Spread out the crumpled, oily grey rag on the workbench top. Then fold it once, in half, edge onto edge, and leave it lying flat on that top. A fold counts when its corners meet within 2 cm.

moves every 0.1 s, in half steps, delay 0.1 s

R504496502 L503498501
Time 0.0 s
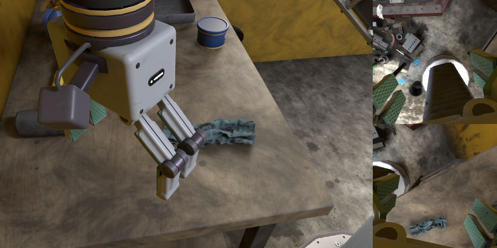C545 R487563305499600500417499556112e545523386 L592591217501600500417501556112e689547195

R515500522501508497500
R530506552503520494500e521502532
R540510574505528493500e535498545
R544508581505532493500e540500549
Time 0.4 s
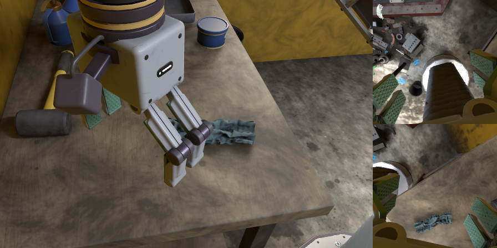C545 R491565312502600501423501564112e548524390 L592591216501600500417501556112e689547195

R545510583506534490500e541502548
R544510585507534489500
R544512585507534489500
R545510587508534491500
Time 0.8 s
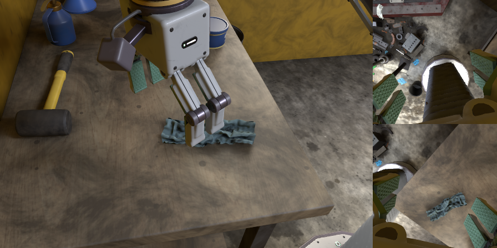C545 R500568330510599503441503581112e558524402 L592591217501600500417501556112e689547195

R546510589508534491500e563488533
R546510589507534489500e565486529
R545510587507534489500e563488526
R545510587507534489500e564490523
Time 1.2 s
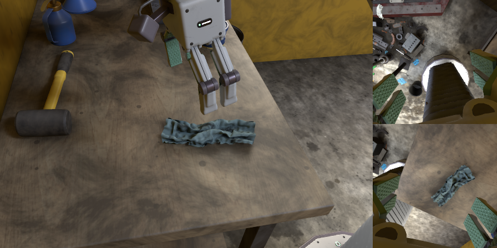C545 R509571348518598503464503593112e573523411 L592591217501600500417501556112e689548195

R544512585507534489500e562494520
R544510585507534489500e555508524
R537508573507530492500e545514522 L503496501
R522502543504516495500
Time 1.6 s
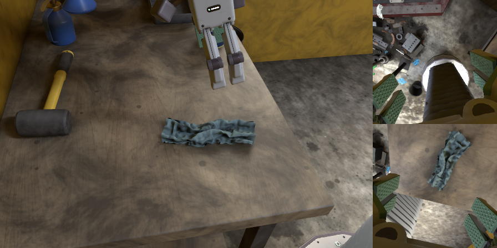C545 R518575366526597502488502599112e587523417 L592591217501600500417501556112e688548195

hold
R503496501
hold
hold
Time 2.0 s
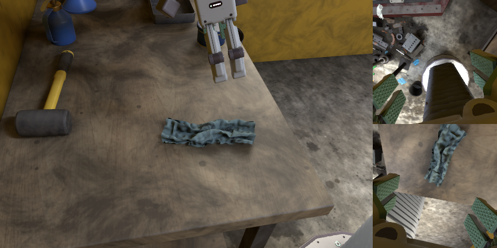C545 R519575369528596502493500600112e590524419 L592591216501600500417501556112e688548195

hold
R504494502
R506492503
hold
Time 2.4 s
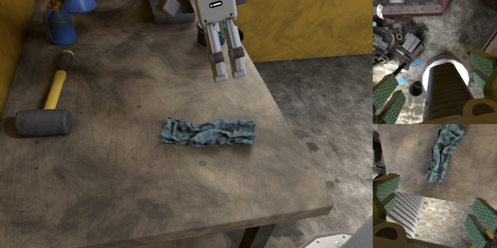C545 R520575370528596502493500600112e591524419 L592591217501600500417501556112e688547195

hold
hold
R488534500501504509500e480546525
R475572501500508516500e471584542
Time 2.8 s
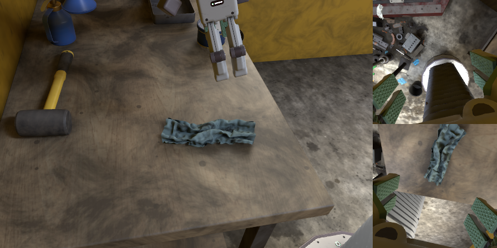C545 R520575370527596502493500600112e591524419 L592591216501600500417501556112e688547195

R469588499499508519500e478568531
R468588500499508519500e489540518
R471584498500508521500e489546518
R470586496500510521500e490542515
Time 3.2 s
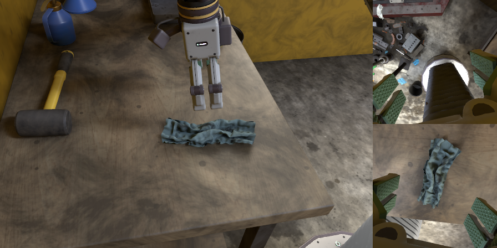C545 R512595370514599500500500600112e587538425 L592590217501600500417501556112e688547195

R471584498500510521500e492526507
R472578500499508519500e492514502
R484548500501504513500
R497514502
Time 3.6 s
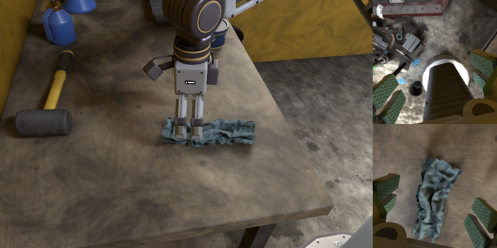C545 R506613369502600500506500600112e586544428 L592591217501600500417501556112e689548195

R503498501499500503500
hold
R501498502500500500460
R492506502500500500460
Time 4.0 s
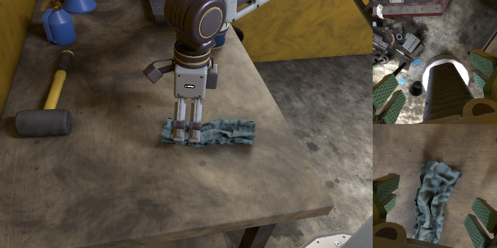C545 R505613369500600500506500600112e586544428 L592591217501600500417501556112e688547195

R482516501500500500460
R479520503500500500460
R482520501500502500465
R491518501
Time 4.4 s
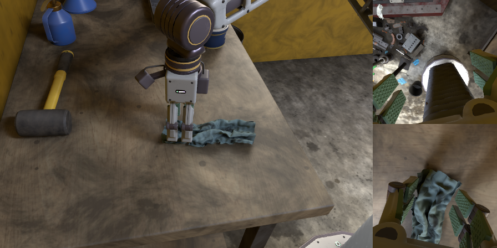C545 R501617370501600500506500600060e583545427 L592591217501600500417501556112e688547195

R498518501
R501518502
R503518501
R503510501
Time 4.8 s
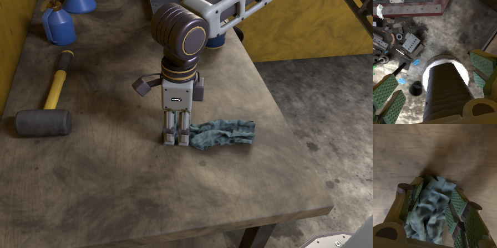C545 R500622370501600500507500600050e580545426 L592591217501600500417501556112e689547195

hold
hold
R503508501500498500511
R503510501500498500522
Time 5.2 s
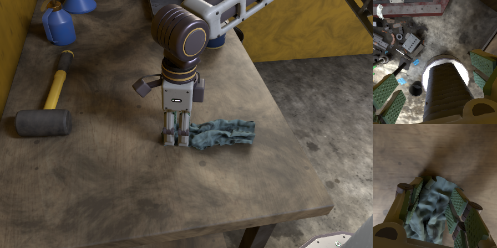C545 R500622370500600500507500600051e580545426 L592591217501600500417501556112e688547195

R503512501
R503510501500500500515
R503510501
R504510500500500500514
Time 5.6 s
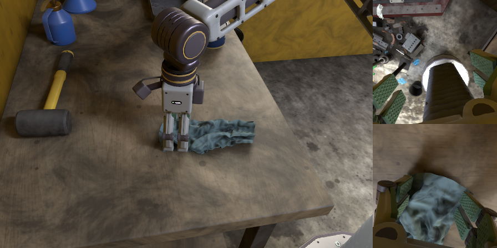C545 R500624370500600500506500600083e580546426 L592591217501600500417501556112e688547195

R504510500
R503510501500500500514
R503514501
R503512501500500500508
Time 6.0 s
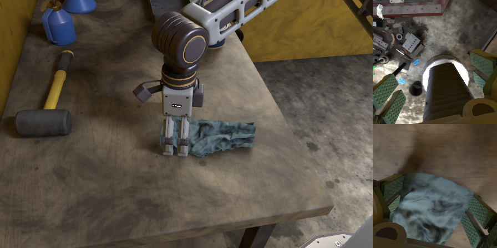C545 R500626370500600500506500600106e580546426 L592591217501600500417501556112e688547195

R503510501
R503500501
R505472501
R510442501
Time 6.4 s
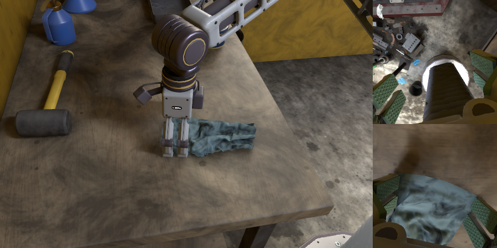C545 R500626369500600500506500600112e579546426 L592591217501600500417501556112e688547195

R533434502498492501500e533498509
R562446499498484501500e552500514
R582464499500478500500e564500514
R585478500502478499500e565508516
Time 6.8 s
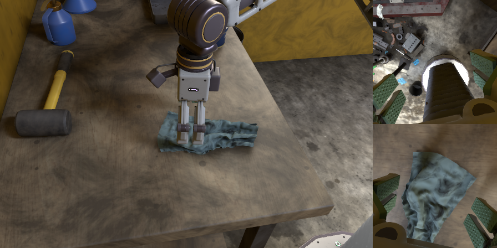C545 R509615369499600500499500600112e588545428 L592591217501600500417501556112e689547195

R556488500499486498500e538512510
Re509506504
hold
hold
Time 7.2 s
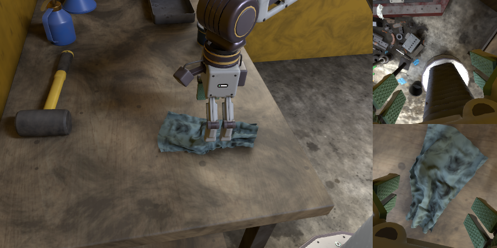C545 R518613369500600500490500599112e597546430 L592591217501600500417501556112e688547195

hold
hold
R504496500
hold
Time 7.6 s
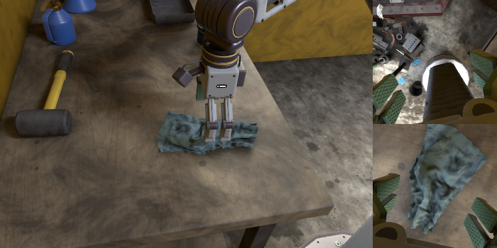C545 R518613369500600500490500600112e597546430 L592591217501600500417501556112e688547195

hold
hold
R506508499501504502460e494510501
R508518498501510502460e493518504
R507524496500510500460e490524506
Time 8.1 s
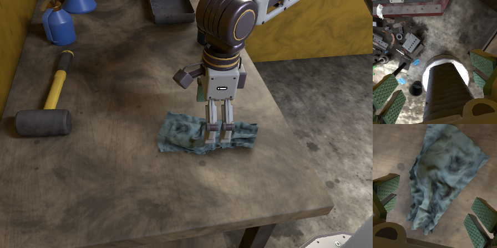C545 R518615369500600500492500600112e597547431 L592591217501600500417501556112e688547195

R503522498500506500500e489522504
R503518498500504500500e490516503
R504516500e494506501
R503516501500500500461
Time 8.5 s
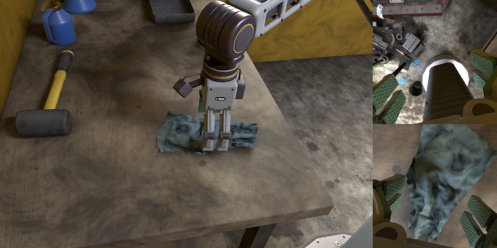C545 R519620368500600500497500600092e596551432 L592591217501600500417501556112e688548195

R503514501
R503508501
R501502502501502502496
R493502500501516502500
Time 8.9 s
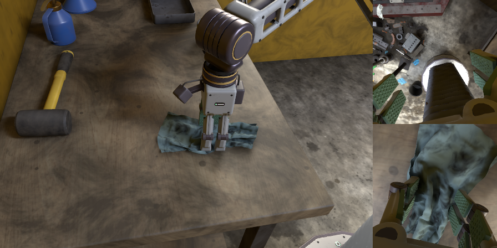C545 R519623368500600500497500600061e595551432 L592591216501600500417501556112e688547195

R484502496500532500500
R477502492500540500500
R476502491500540500500
R477502492500540500500
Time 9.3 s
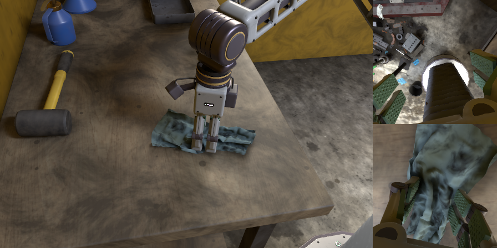C545 R515623367500600499519501598061e592550431 L592591217501600500417501556112e688547195

R480502493502540499500e468500493
R480502493503540501500
R479502491501540502500
R477502492500540500500
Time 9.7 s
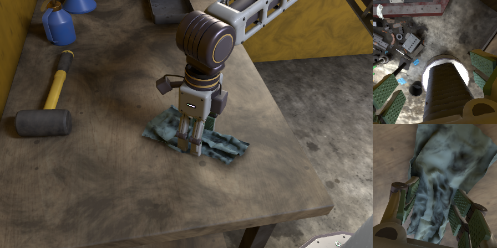C545 R510623365500600500547500588060e586550429 L592591217501600500417501556112e688548195

R477502492500540500500
R479504491500540500500
R479504491500542500500
R479504491502542499500
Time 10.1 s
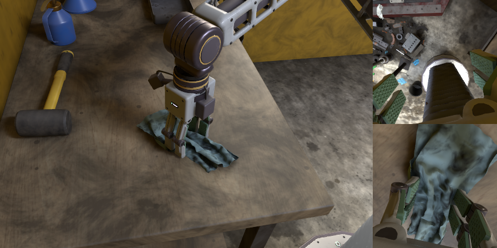C545 R505623364500600499571500571061e581548428 L592591217501600500417501556112e688548195

R477504492502540499500e470504492
R477504492500540500500
R480504493500538500512
R490506494500524500500
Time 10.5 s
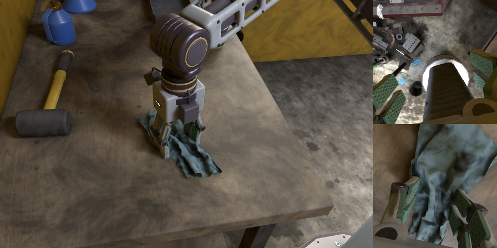C545 R499623362500600500589500546061e576549426 L592591217501600500417501556112e688547195

R497510499501508502520
R503510501
R503508501500500500514
R503510501
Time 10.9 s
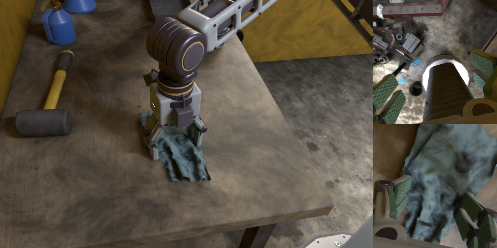C545 R498624362499600500591501541087e574548425 L592591217501600500417501556112e688547195

R503510501500500500514
R504512500
R504512500500500500509
R503510501
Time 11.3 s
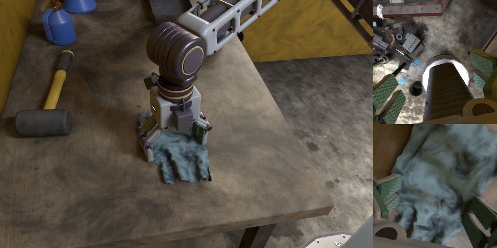C545 R498626362499600500591501540110e574548425 L592591217501600500417501556112e688547195

R503498501
R503466498
R507434489500502500500
R523432459500508500500
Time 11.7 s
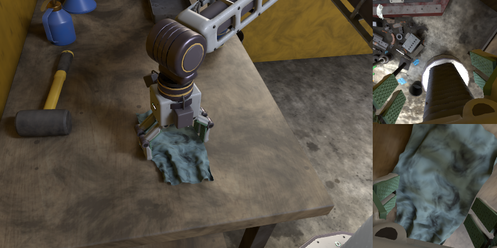C545 R498622361500600500592500540112e574548425 L591591217501600500417501556112e688547195

R541454430500514500500e476504491
R549472409500516500500
R547482413499514498500
R531490445499510498500
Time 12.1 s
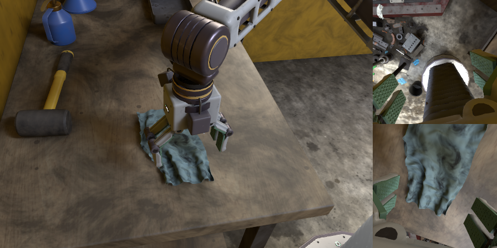C545 R506614346499600500595501531112e571548424 L592591216501600500417501556112e689547195

R512496481
hold
hold
hold
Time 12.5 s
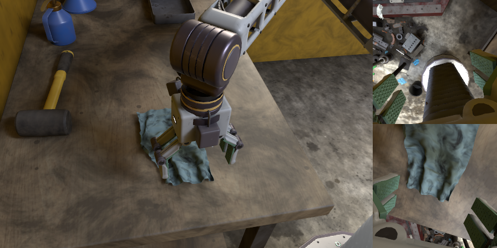C545 R509613341500600500596500528112e568548422 L592591217501600500417501556112e688547195

R503496501
R502496499
R500496500
hold
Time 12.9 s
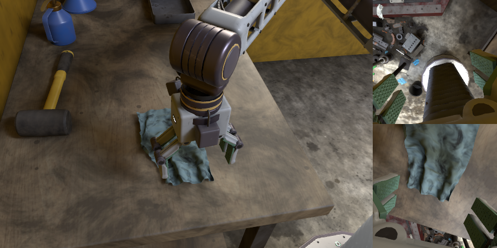C545 R508613341500600500596500528112e568548422 L592591216501600500417501556112e688547195

hold
hold
R497508506500502500460
R491516512500504500460
R489520513500504500460
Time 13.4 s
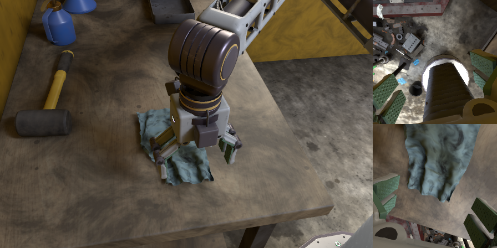C545 R508614342500600500596500528112e568548422 L592591217501600500417501556112e688547195

R492520509501504502460
R497520506501502502471
R502518503
R503518501
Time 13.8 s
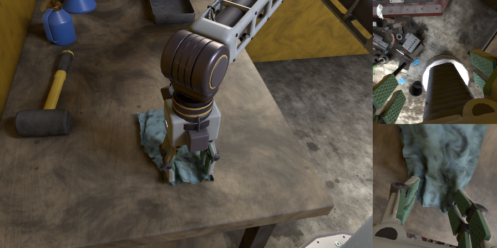C545 R505619344500600500597500525058e567548421 L592591217501600500417501556112e688547195

R503516501
R503510501
R503504501500500500512
R503508501
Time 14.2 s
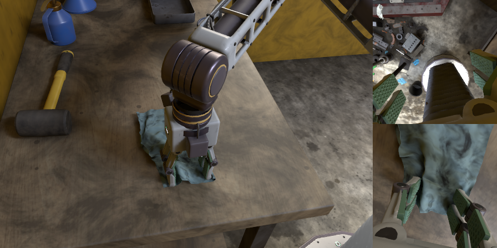C545 R505622344500600500597500525058e567547421 L592591217501600500417501556112e688547195

R503510501500500500521
R503510501
R503510501500500500516
R503512501
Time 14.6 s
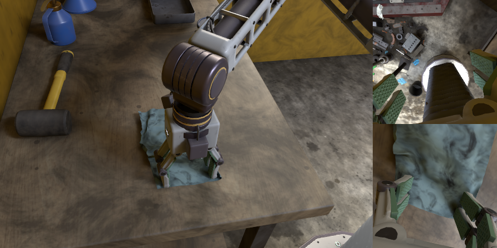C545 R505624344499600500597501525082e567547421 L592591217501600500417501556112e688547195

R503512501500500500516
R503514501
R503514501500500500510
hold
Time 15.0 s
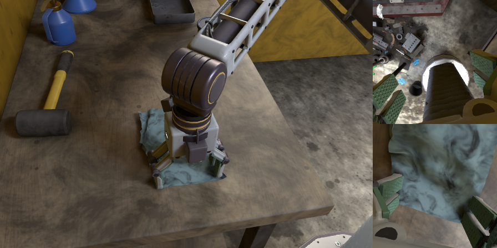C545 R505626344499600500597500525106e566547421 L592591217501600500417501556112e688547195

R504500502
R504468502e502508503
R505434504499496498500
R510418510496484498500
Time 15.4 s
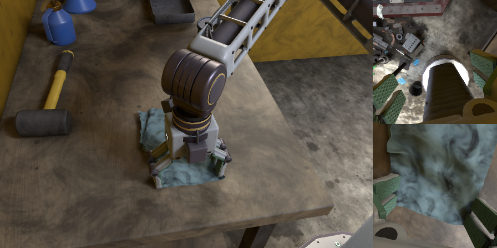C545 R505625344500600500597500525112e567548421 L592591217501600500417501556112e688547195

R515422519496472498500
R518432524495468496500
R517440525494466494500
R517442525494466494500
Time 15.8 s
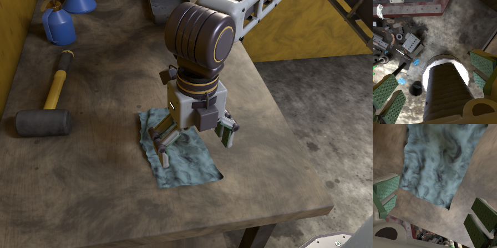C545 R508609347502600497591499541112e573548424 L592591217501600500417501556112e689547195

R518444524495466496500
R519444526497466495500e509514508
R519442526497466495500
R518442524495466496500
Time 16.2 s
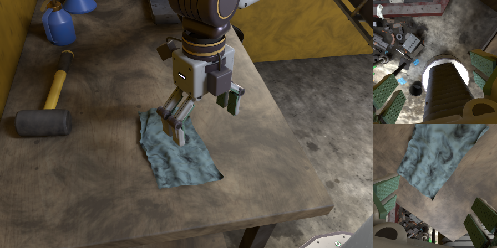C545 R511597353506600495577498564112e578550427 L592591217501600500417501556112e688547195

R518444524494466494500
R518444524494466494500
R519442526497466495500
R519442526497466495500
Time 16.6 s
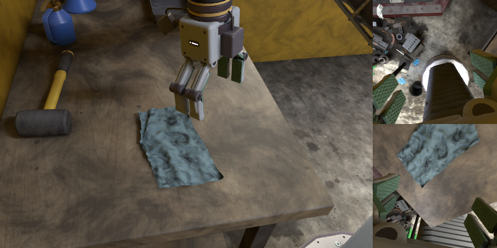C545 R515586358512599493558499581112e580552428 L592591217501600500417501556112e688547195

R517448522495468496500e504480495
R511466515496480498500e509474495
hold
hold
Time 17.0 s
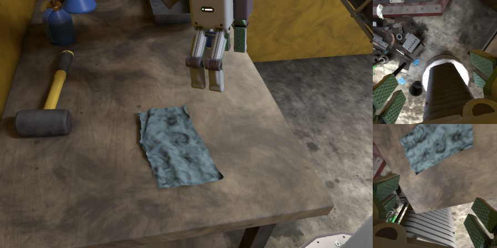C545 R518576362515599493539501592112e582550428 L592591217501600500417501556112e688547195

hold
hold
hold
R486524512504516502471
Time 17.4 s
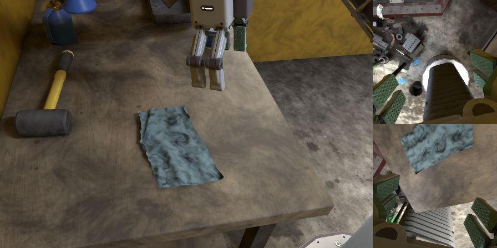C545 R518576362516598493539500592112e582549428 L592591217501600500417501556112e688548195

R468550525505530504500
R461560532506536506500
R461560532507536508500
R462560531507538508500
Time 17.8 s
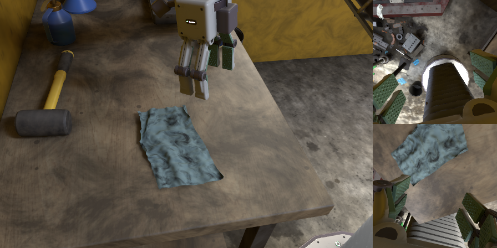C545 R512585366513599493555499584084e584549428 L592591217501600500417501556112e688548195

R461558529507536508500
R461560529507536508500e492500498
R460562530507538508500
R461560532505538509500
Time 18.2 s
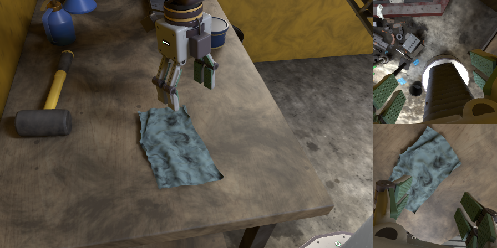C545 R503598373507600496575498566083e584547428 L592591217501600500417501556112e688548195

R462560531507536508500
R465556527507532508500
R472554523506528506500
R485548513503516505500
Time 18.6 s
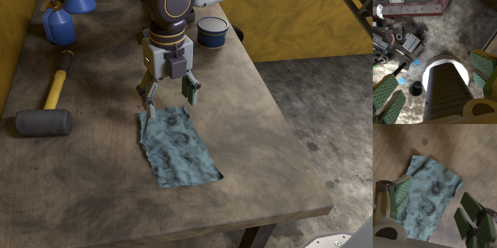C545 R494612379502600499590499544083e581547427 L592591217501600500417501556112e688547195

R494538506502506503500
R501532502
R503530501e495512503
R504518500
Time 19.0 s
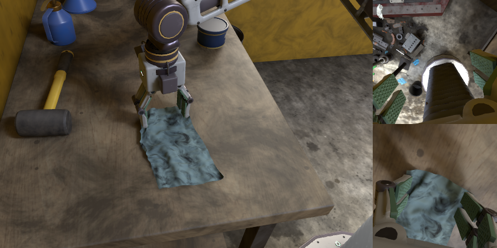C545 R492622381500600500593499536083e579547427 L592591217501600500417501556112e689547195

R504506500498500501508
R503508501
R502510499500500500514
R502510499
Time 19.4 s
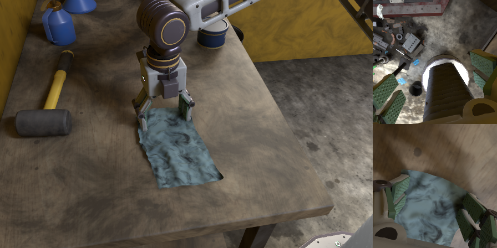C545 R492624381500600500593500536091e579549427 L592591217501600500417501556112e688547195

R503510501500500500509
R503512501
R503510501500498500507
R503510501
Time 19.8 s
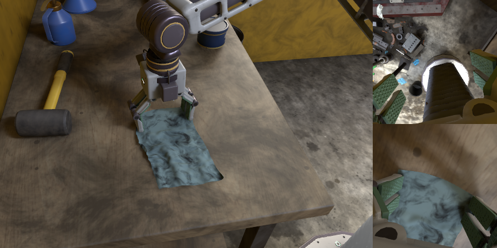C545 R492626381500600500593500536107e579549427 L592591217501600500417501556112e688547195

R504498500
R504466500
R505430497499496498500
R511410491498484497500
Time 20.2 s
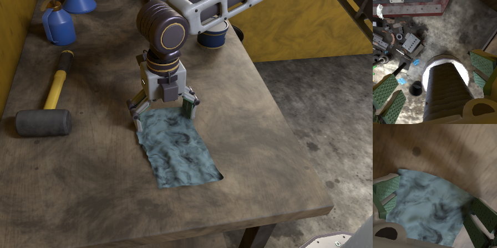C545 R492625381500600500593500537112e579548427 L592591217501600500417501556112e688548195

R519412485495472496500
R521418481494466494500
R521422481494464494500
R521426481494464494500e491510501
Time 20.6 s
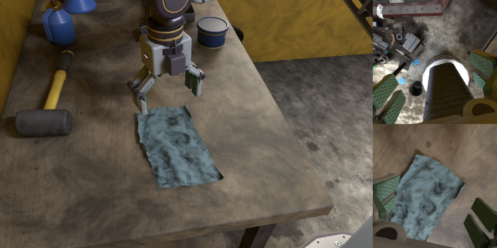C545 R495607378503600498585499552112e581547427 L592591216501600500417501556112e689547195

R521426481494464494500
R523426480493464492500
R524424482493464492500
R524426482494464494500
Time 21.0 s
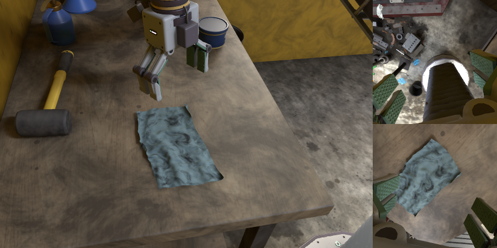C545 R499591374508600495568498573112e580548427 L592591217501600500417501556112e688547195

R523426480494464494500
R524426482494464494500e482476485
R521432484494466494500e491456480
R515456489497478495500e494466485
